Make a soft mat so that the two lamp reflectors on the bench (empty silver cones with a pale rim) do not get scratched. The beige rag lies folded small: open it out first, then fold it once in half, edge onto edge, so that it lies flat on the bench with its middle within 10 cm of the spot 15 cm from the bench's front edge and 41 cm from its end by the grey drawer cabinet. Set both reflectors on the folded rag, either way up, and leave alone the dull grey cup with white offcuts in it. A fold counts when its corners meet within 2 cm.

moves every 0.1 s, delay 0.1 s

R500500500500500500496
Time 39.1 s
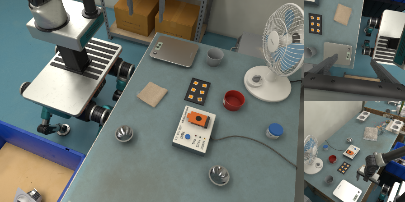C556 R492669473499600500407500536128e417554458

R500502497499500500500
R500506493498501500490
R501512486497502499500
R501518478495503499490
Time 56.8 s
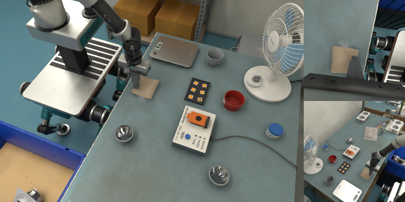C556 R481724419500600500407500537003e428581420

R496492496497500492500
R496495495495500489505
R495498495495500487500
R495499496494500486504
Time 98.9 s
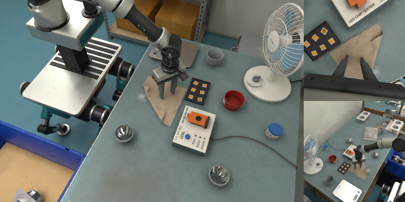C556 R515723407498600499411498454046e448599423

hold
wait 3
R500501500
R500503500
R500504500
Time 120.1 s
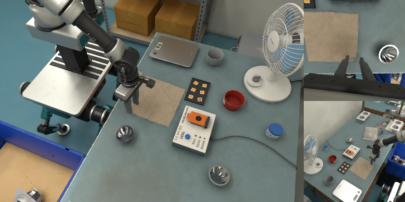C556 R477718386499600499448498415040e417587408

R498505503499517502497
R497505503498517502500
R498505503498517501500
R497505503498517501500
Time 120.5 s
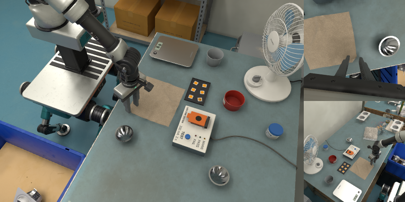C556 R476720387496600498432496427037e421586410

R498505503499517501496
R498505502499518502500
R498504502499517502500
R498504502498516502500
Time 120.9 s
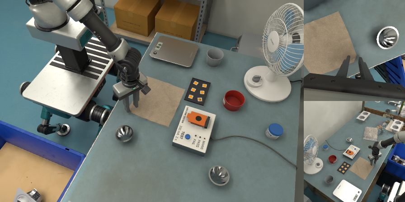C556 R476721388494600497418493443033e424586412

R498503502498514501497
R499503502499511501500
R499502501499508500500
R499502501500505500500
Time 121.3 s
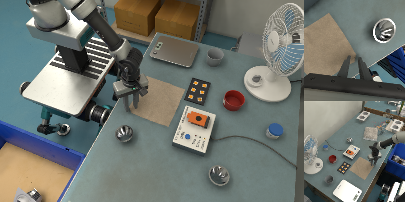C556 R475722389492600496411491456030e427586414

hold
R500500500
hold
hold
R500502500
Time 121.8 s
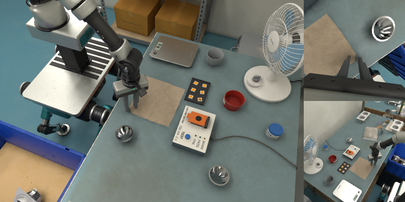C556 R475723389492600497409491460030e427586415

R500503500
R499504499
R498504499
R497503499
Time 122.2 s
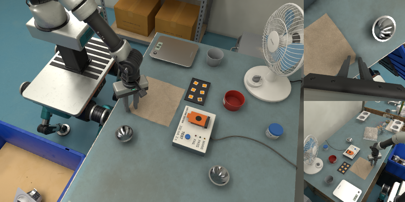C556 R475724389492600497409491460030e427586414

R496502499
R496500498
R495499497
R495498497
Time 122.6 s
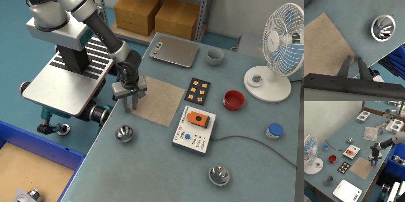C556 R474724388492600497409491460030e427586414

R495498498
R495497499
R495497499
R495498498
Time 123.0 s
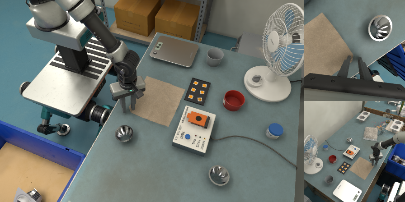C556 R472724388492600497409491460030e426586414

R494498497
R494500497
R495501497
R496502498
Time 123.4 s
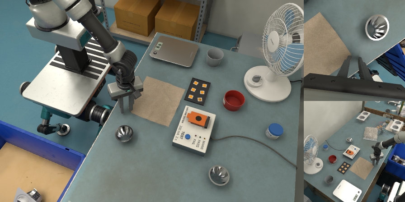C556 R470723387492600497409492460030e424585414

R496503499
R497503499
R498503500
hold
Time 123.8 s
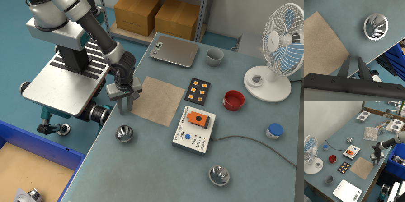C556 R469724386492600497409491460030e424585413

R500501500
hold
hold
R500495500500500500505
R500491500500499500509
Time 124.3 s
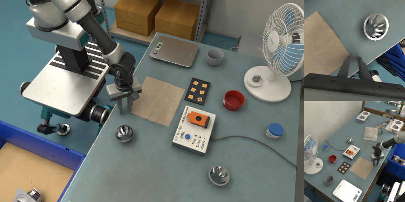C556 R469724386492600497409491460030e424585413

R503489503500497500500
R506490506501494499510
R511492511501489499500
R515493514502485498510
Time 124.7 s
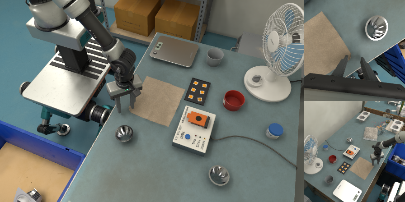C556 R470721387493600496410492457049e423583414

R518495516502482498500
R519496516502481498510e498502497
R518497516502481498500
R519498517502481497510
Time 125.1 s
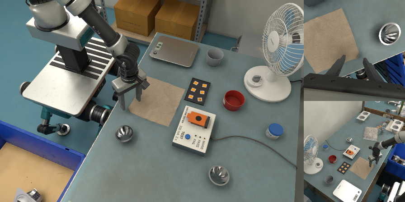C556 R475719392495600497420495440069e423583414

R519498517502481497500
R520499518502481497510
R520501519502481498500
R520504520501481499508
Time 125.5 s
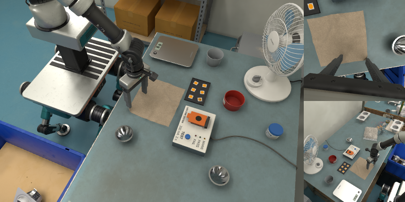C556 R482718399499600499438499422089e423584413

R518505521500483500500
R515506520500484500503
R512505516500488500500
R509505511500491500500
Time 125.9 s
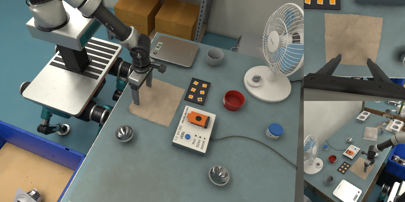C556 R488720406500600500455500411100e427586414

R505503506
hold
R501500501
hold
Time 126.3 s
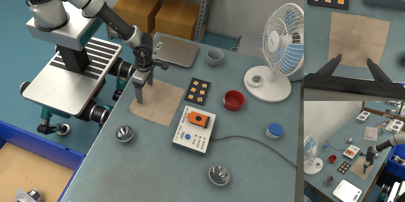C556 R490721408500600499460499408100e429587414

hold
R498500499
R496500498500500500505
R493501496
R492500494
R490500493
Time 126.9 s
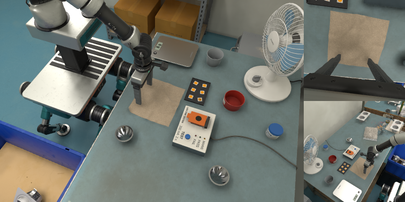C556 R488721407500600499460499408105e428587414

R488499492
R487500491
R487500490500500500503
R487502491
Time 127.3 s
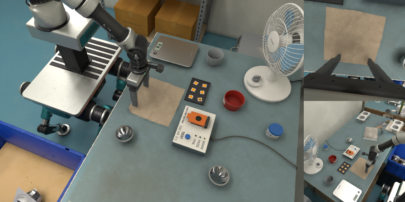C556 R485721404500600499460499408105e425586413

R488504492500500500496
R489506494
R491508495
R494507497
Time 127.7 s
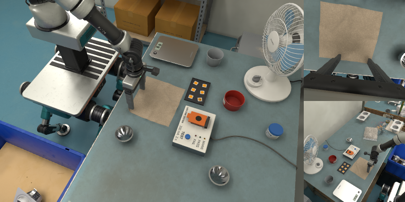C556 R480722402500600500460499408104e423586412

R496506498
hold
R499502499
hold
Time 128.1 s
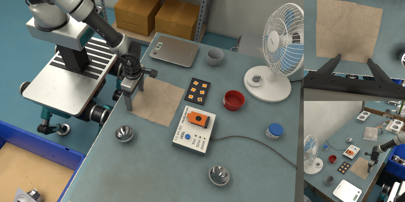C556 R479724401500600500460500408104e423587411

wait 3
R500501500
R500502500
R500503500
R500503500
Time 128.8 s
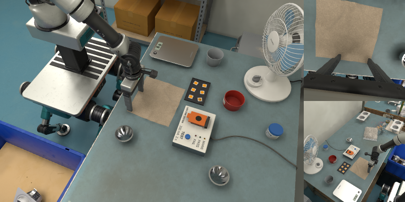C556 R479725401500600499460499408104e423587411

R501503500
R501503500
R500500500
hold
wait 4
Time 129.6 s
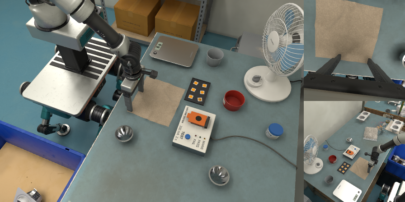C556 R479725401500600499460499408104e423587411

hold
R500501500
hold
R500502500
hold
R500503500
R499503500
R498502501
R496502501
R494502502501499500500
R493502502
R493503503
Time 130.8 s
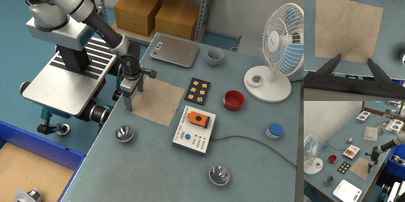C556 R478725401500600500461500408104e423587411

R493503503
R493502504
R492502504
R492502504
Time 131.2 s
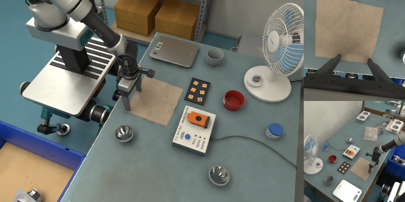C556 R477725402500600499461500408104e422586411

R492503503
R493503503
R493502503
R492502504
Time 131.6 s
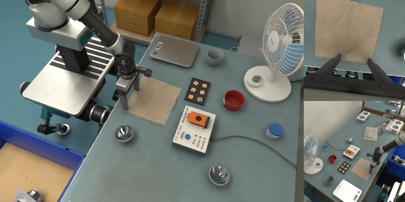C556 R474725403500600499461500408104e421585411

R492502504500499500500
R493503504
R493502503
R493502503
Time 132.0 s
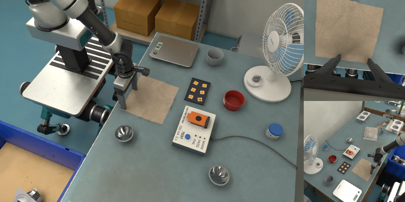C556 R472725403500600499462499408104e420583412

R492503503
R492502503
R492502503
R492503503
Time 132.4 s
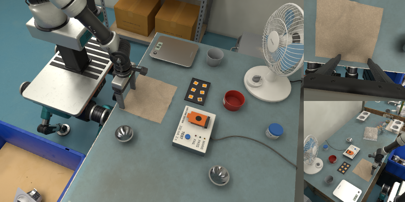C556 R470725404501600499462499407104e419582413

R492502503
R492502503501499501500
R492502503
R493503503
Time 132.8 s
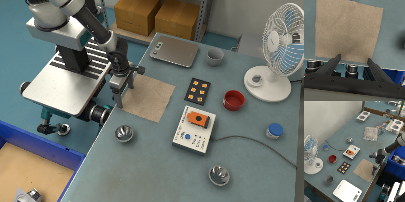C556 R467725405501600499462500407104e418581413

R493502503
R492502504
R492502504
R492503504
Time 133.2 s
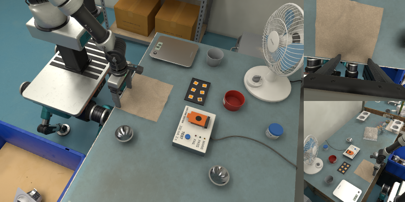C556 R465725406500600500463500407104e418581413

R493503503
R493502503
R493502503
R494502503
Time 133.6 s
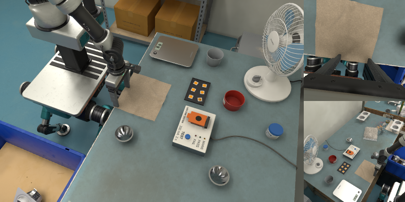C556 R463725407500600499463500407104e417580414

R496502502500499500500
R497502501
hold
hold
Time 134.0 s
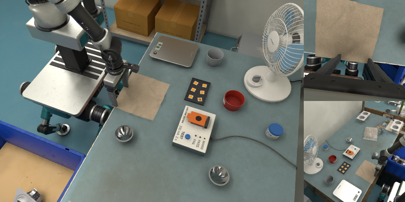C556 R462725407500600499463499407104e417579414

R499502501
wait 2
R499500501501502500500
R499498501502504500497
R500493501502506500500
R501489501502508499497
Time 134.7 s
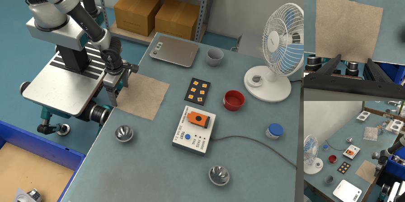C556 R461725408500600500462500408101e416579414

R501487501503511498500
R500488500503514497495
R499491499504516495500
R500495499504518493495
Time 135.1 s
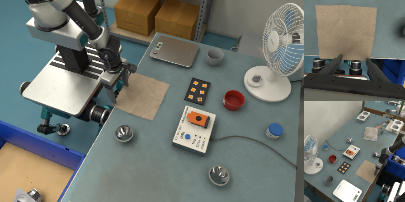C556 R462722408502600502453503412092e412577414

R500498498505519492500
R500498498505519492494
R500498498505518492500
R500498498504518492495
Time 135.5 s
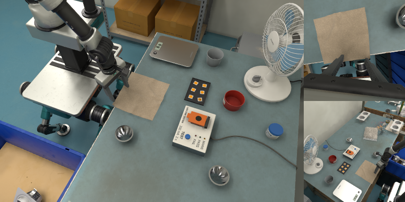C556 R462720408512599506434513426082e406576413

R500499498504518492500
R499499498504518492495
R499499497504518492500
R499499497505519492494
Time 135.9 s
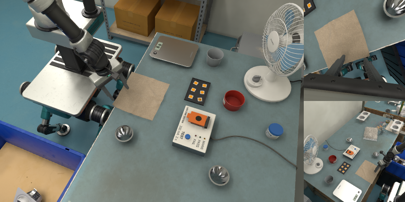C556 R462719407523597508421523443072e400575412

R499499497505519492500
R499499497505519492495
R500498497504518492500
R500498497504518491495
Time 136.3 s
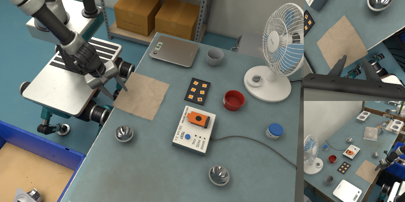C556 R462719406532595507414532460060e394576410

R499498497504518491500
R499498497504519492494
R499498497504519492500
R500498496504519492496
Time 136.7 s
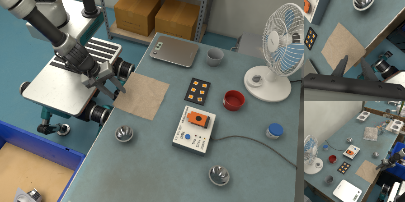C556 R462718405544590503411543484050e387577408

R498500496503518492500
R498503496502518492495
R496505496501519492500
R495507496500519492497
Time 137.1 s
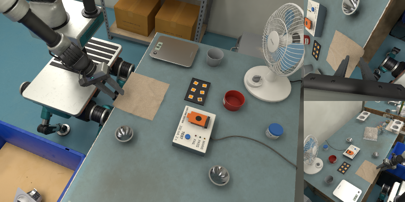C556 R462718403552586495415552505041e383579407

R494507496499518493500e502511492
R495507497498515494500
R496505498498512496500
R496504498499509497500
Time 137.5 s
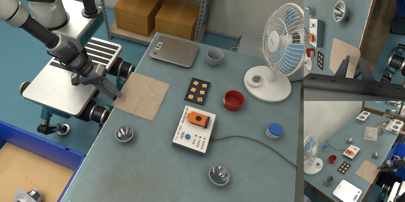C556 R460720402557581483422559523038e382583404

hold
R499501500500503499503
hold
R500500501500500500495
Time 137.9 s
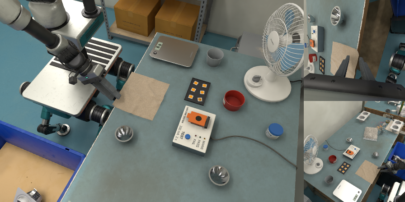C556 R459721401557579478426561528041e383585402

R500500500
hold
hold
hold
R502502500
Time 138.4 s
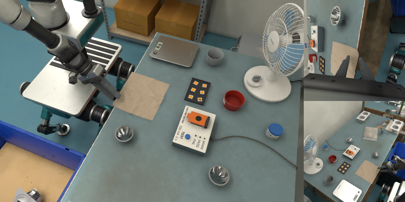C556 R459721401557579478426561528036e383585402

R504505499
R506507498
R507509497
R507509496
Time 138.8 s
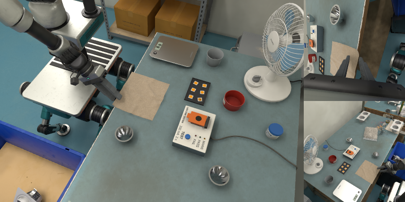C556 R460722401557579478426561528036e384587401

R506509497
R506506498
R505504498
R503500499
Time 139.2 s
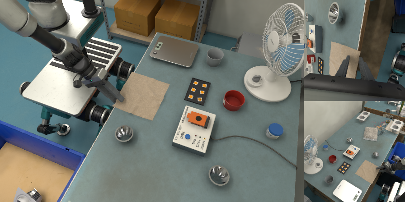C556 R463725400557579478426561528036e386590399

R501497499
R500494500
R500493500
R500492500
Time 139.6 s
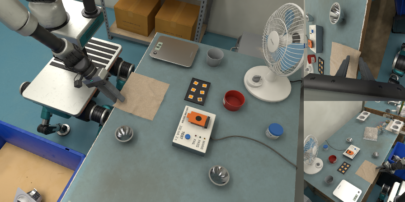C556 R463724400557579478426561528036e387589400

R501492499
R501493499
R502495499
R503496499
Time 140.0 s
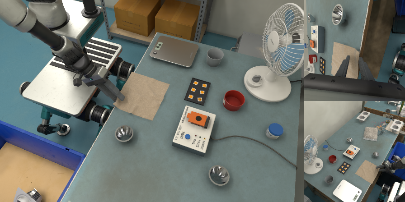C556 R463722400557579478426561528036e386587401

R503497499500500500494
hold
R500500500500500500494
R498502501
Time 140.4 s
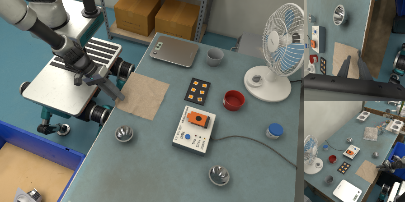C556 R464721399557579478426561528023e387585402

R497503501500500500493
R496503502
R496503502500500500494
R496502502
